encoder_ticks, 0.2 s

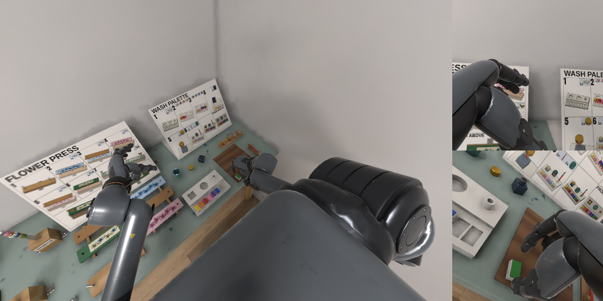R joints -36 37 -11 123 11 -42 23, 364 -333 856, 1 0 -100, 100 3 1, 23, tips 17 19 123, 26 73 125, 6 44 74, -13 40 66. L joints 2 16 -39 117 -19 -44 82, 548 -8 1073, 42 -64 -65, -91 -29 -30, 96, tips 17 13 122, 29 -106 123, 6 -107 125, -18 -107 121. Torso joints 787. Base. Camera 108 -47 1534, 48 -38 -79, -62 -78 0
1639,2466,1921,3445,2176,1567,2307,23,17,19,123,26,73,125,6,44,74,-13,40,66,2069,2234,1600,3380,1826,1549,2985,96,17,13,122,29,-106,123,6,-107,125,-18,-107,121,787,0,0,2048

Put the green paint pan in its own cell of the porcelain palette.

1640,2485,1928,3423,2207,1596,2290,23,17,19,123,26,73,125,6,44,75,-13,40,66,2068,2234,1601,3381,1827,1549,2985,96,17,13,122,29,-106,124,6,-107,125,-18,-107,121,787,0,0,2048
